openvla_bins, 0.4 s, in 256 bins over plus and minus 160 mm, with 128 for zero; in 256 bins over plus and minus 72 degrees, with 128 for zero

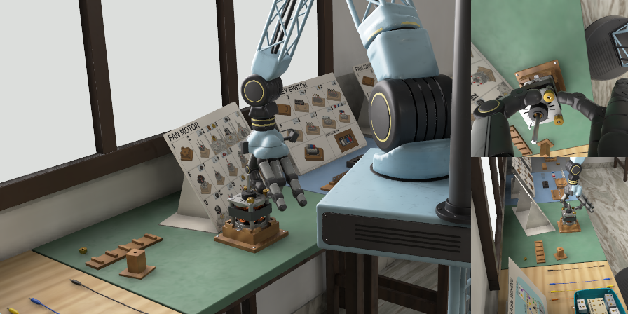R 80 96 1786, 5 96 28, 47 22 -85, 25, tips 0 -26 157, 30 122 160, 0 23 160, -30 125 157. Base. Camera 1524, -6 -96 -29

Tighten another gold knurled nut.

128 128 128 128 128 128 25 128 132 128 128 128 128 128 124 128 128 128 128 128 128 128
